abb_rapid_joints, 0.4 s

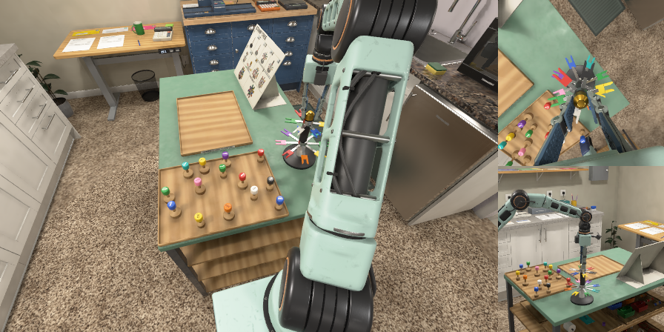R joints 29 39 5 72 -4 70 2, 558 -259 233, -2 0 -100, -44 -90 1, 30. Torso joints 431. Base. Head -15 50. Camera -6 115 703, 62 -17 -77, -26 -97 0
MoveAbsJ [28.8,39.1,5.1,71.7,-4.1,70.4,2.5], vmax, fine, tool0;
g_MoveTo 30.3;
Set_torso [431.2];
Set_base [0.0,0.0,0.0];
Set_head [-15.0,50.0];

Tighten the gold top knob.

MoveAbsJ [24.4,39.2,-3.0,71.3,2.0,70.7,35.9], vmax, fine, tool0;
g_MoveTo 0.8;
Set_base [0.0,0.2,0.0];
Set_head [-14.9,49.9];
